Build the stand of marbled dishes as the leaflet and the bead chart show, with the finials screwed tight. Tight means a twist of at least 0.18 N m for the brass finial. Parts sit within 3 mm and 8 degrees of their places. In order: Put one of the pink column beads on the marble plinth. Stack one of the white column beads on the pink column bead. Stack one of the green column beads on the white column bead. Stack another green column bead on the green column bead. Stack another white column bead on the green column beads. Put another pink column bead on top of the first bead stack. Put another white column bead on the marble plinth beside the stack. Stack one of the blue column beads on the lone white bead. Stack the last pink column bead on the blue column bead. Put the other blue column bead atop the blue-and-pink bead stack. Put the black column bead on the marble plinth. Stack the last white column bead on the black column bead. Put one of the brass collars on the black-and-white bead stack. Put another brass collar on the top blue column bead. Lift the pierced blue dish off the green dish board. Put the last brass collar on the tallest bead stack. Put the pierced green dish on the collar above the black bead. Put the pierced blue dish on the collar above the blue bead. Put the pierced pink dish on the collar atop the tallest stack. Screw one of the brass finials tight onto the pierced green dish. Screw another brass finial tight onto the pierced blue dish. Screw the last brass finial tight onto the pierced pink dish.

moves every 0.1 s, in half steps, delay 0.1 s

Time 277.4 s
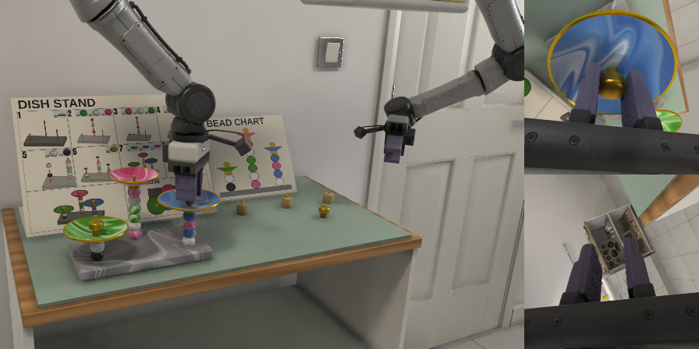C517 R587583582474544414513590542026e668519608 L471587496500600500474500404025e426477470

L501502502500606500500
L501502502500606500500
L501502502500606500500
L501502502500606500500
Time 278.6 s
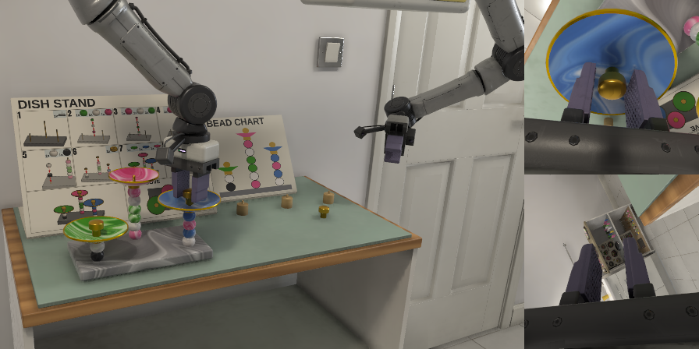C517 R588583582474544414513590541026e668519608 L471587496500600500414500551033e425477472

hold
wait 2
L500500500500458500500
L500500500500414500500
L500500500500394500500
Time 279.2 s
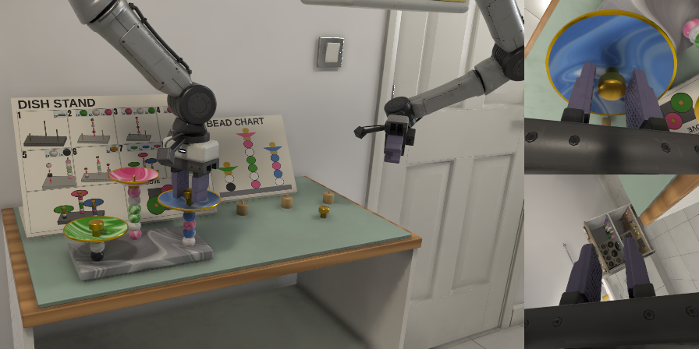C517 R588583582474544414513590542026e668519608 L471587496500600500409500541033e425477472

L500500500500394500500
L500500500500394500500
L502500499500394500500
L502500499501394502500
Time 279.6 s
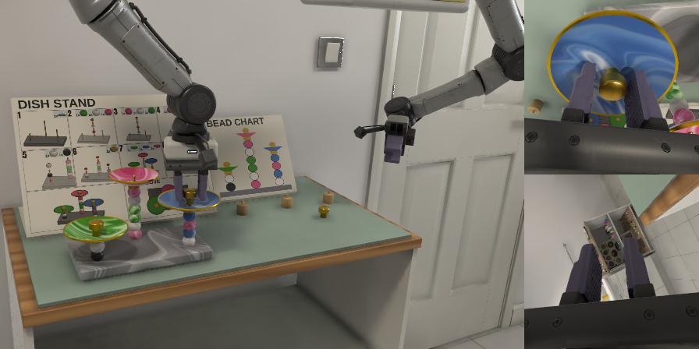C517 R588583582474544414513590542026e668519608 L471587496500600499403500476033e426477471

L500500500501394502500
L500500500500394500500
L500500500500392500500
L500500500500392500500
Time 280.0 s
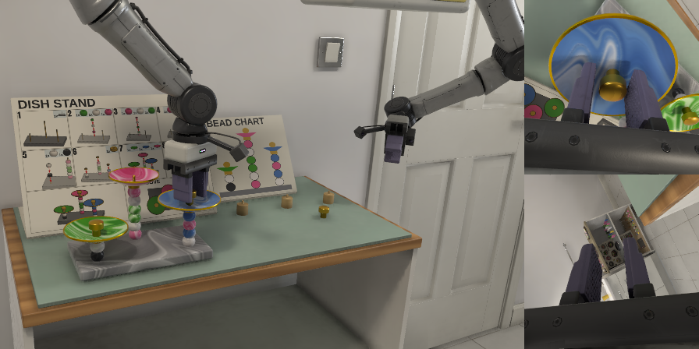C517 R588583582474544414513590541026e668519608 L471587496500600500455500411033e427477470

L500500500500394500500
L500502500500394500500
L500502500500394500500
L500500500500394500500
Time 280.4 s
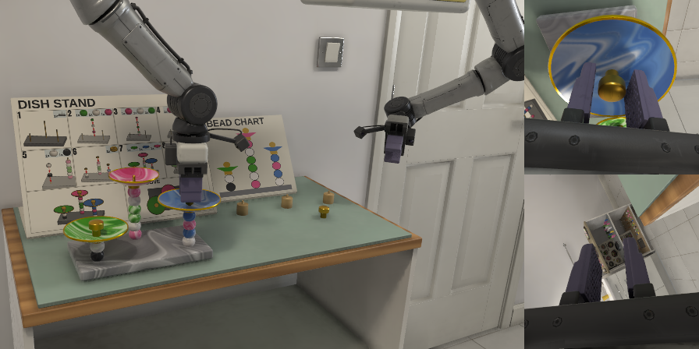C517 R588583582474544414513590541026e668519608 L471587496500600500530500404033e427477469

L499500498500394500500
L499500498500394500500
L500500500500394500500
L500500500500394500500
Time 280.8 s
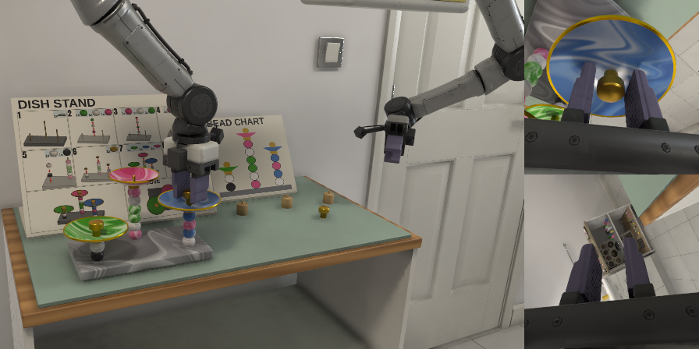C517 R588583582474544414513590541026e668519608 L471587496500600500587500452033e428477467

L500500500500394500500
L500500500500394500500
L500500500500394500500
L500502500500394500500
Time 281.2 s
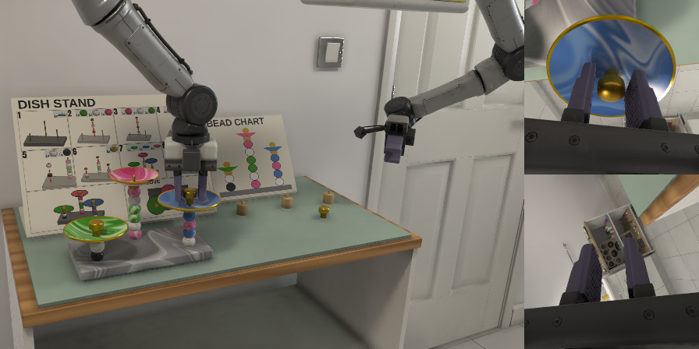C517 R588583582474544414513590541026e668519608 L471587496500600500597500526033e430477465

L499502498500394500500
L499500498500394500500
L499500498500394500500e506500491
L500500500500392500500
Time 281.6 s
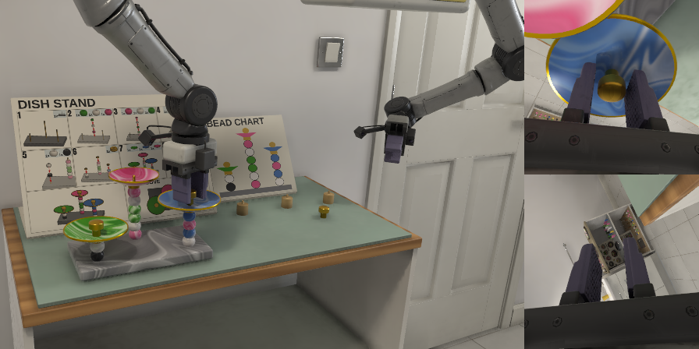C517 R588583582474544414513590541026e668519608 L471587495500600500552500585033e431477463

L501500502501400502467
L502500499500434500500
L500500500500470500500
L498500501500492500500
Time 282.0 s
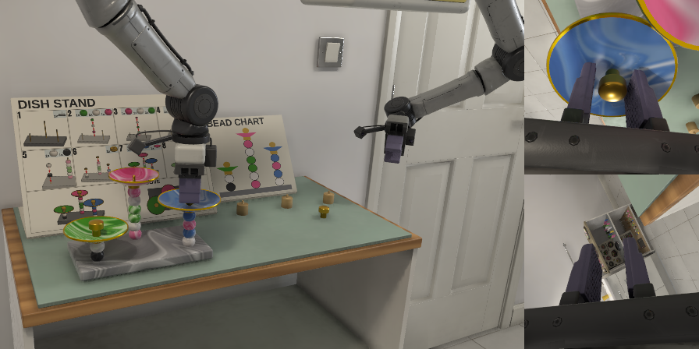C517 R588583582474544414513590541026e668519608 L471587495500600500491500600033e434478460

L502500499500498500500
hold
hold
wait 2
L501500497500546500500
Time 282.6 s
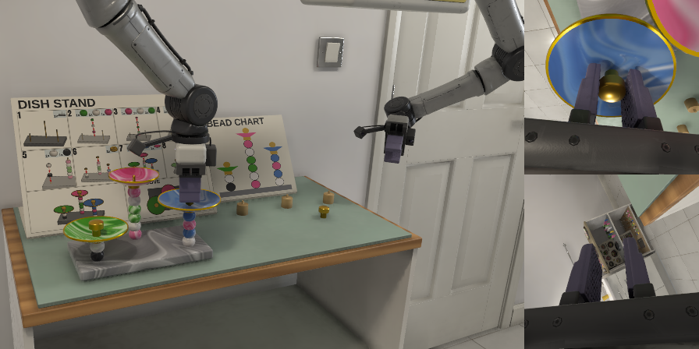C517 R588583582474544414513590542026e668519608 L471587496500600500484500599025e434478460

L501500497500590500500
L501500497500612500500
L501500497500614500500
L501500497500616500500
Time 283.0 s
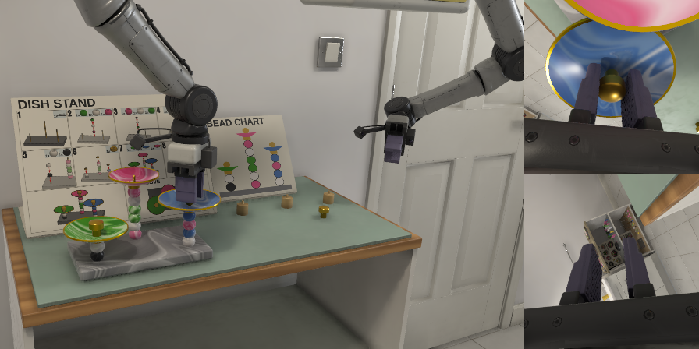C517 R588583582474544414513590542026e668519608 L471587496500600501534500594025e432478462

L501500497500616500500
L501500497500614500500
L501500497500614500500
L500500496498614501500
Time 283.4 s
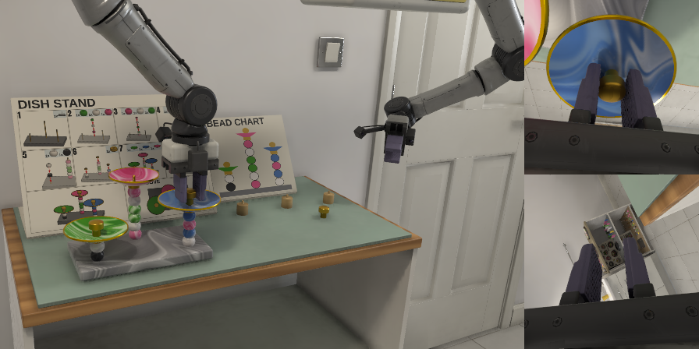C517 R588583582474544414513590542026e668519608 L470587496500600501592500539025e430477465

L500500496498614501500
L498500497498612501500
L498500497498614501500
L498500497498614501500
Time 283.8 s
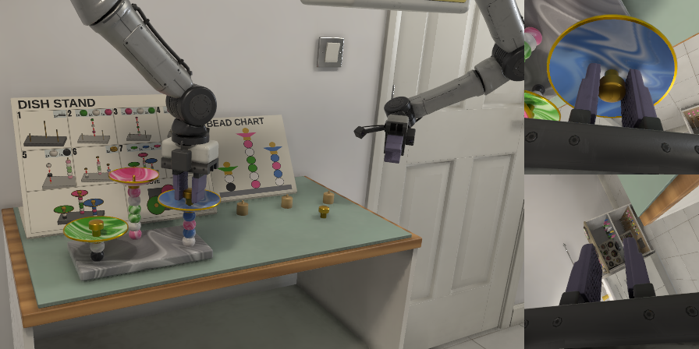C517 R588583582474544414513590542026e668519608 L470587496500600501591500460025e428477467

L498500497500614500500
L496500498500612500500
L497500499498614501500
L497502499499614503500
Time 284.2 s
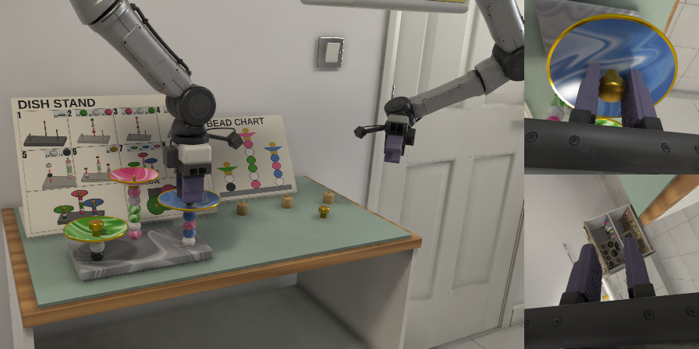C517 R588583582474544414513590542026e668519608 L471587496501600500533500406025e427477469

L497502499501614502500
L497502499500614500500
L497502499500614500500
L497502499500612500500
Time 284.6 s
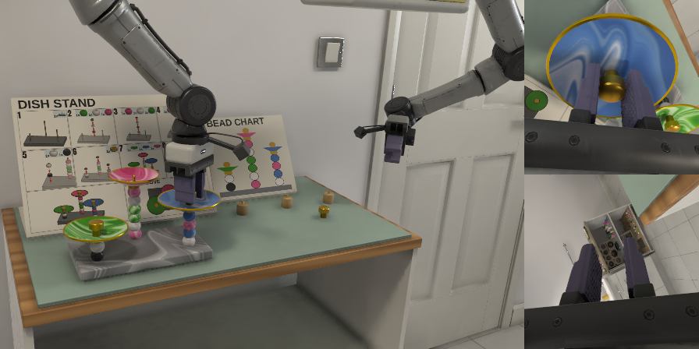C517 R588583582474544414513590542026e668519608 L471587496500600500454500411025e426477470

L497502499500612500500
L498502501500614500500
L500502500500614500500
L500502500500614500500
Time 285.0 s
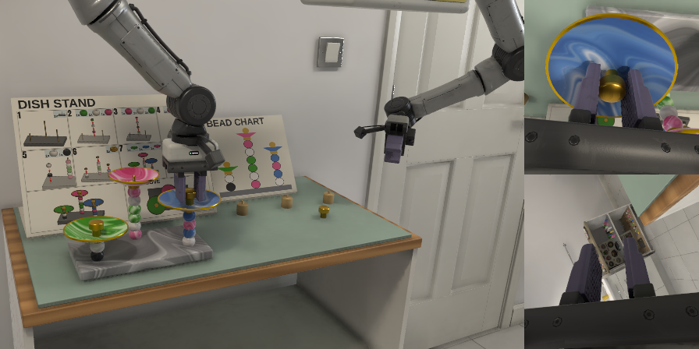C517 R588583582474544414513590542026e668519608 L471587496500600499404500473025e426477471

L500502500500606500515
L499502498500572500508
L499502498500534500500
hold
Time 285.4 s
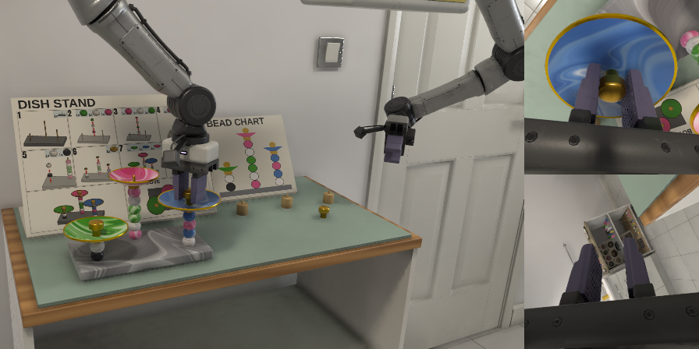C517 R588583582474544414513590542026e668519608 L471587496500600500409500542026e425478472

hold
hold
hold
L501500502500454500500
L501498502500410500500
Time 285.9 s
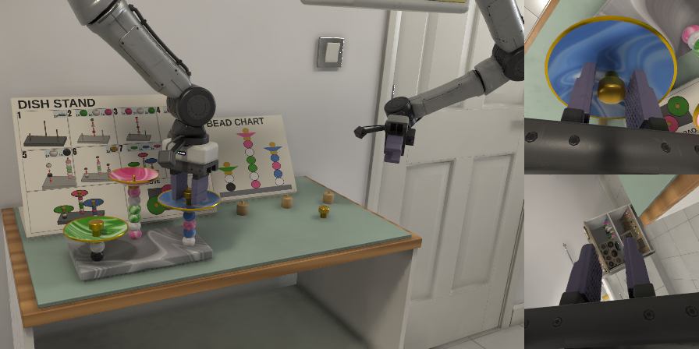C517 R588583582474544414513590541026e668519608 L471588496499600500411500545033e425478472

L501498502500388500500
L498500501501386502500
L500500500501386502500
L502500499500388500500
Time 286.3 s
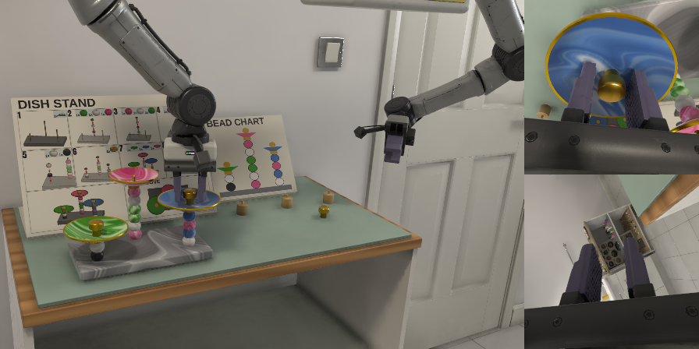C517 R588583582474544414513590542026e668519608 L471587496500600499403499475033e426478471

L500500500500388500500
L500500500500386500500
L500500500500386500500
L500500500500386500500
